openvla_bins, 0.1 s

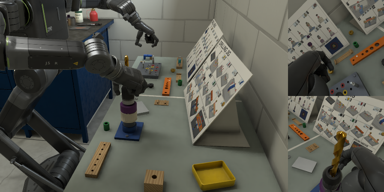R -54 -17 820, -13 58 80, 96 -13 25, 52, tips 15 13 124, 24 80 125, 6 80 125, -10 40 65, -22 40 59. L 14 -258 1286, 1 89 46, -99 -6 13, 33, tips 15 -14 108, 16 -80 109, 6 -44 74, -10 -41 66, -22 -40 60. Base. Camera 1334, -1 -89 -46

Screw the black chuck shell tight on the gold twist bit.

129 128 128 129 97 113 138 128 128 128 128 128 128 128 128 128 128 128 128 128 128 128 128 128 128 128 128 128 87 128 128 128 128 128 128 128 128 128 128 128 128 128 128 128 128 128 128
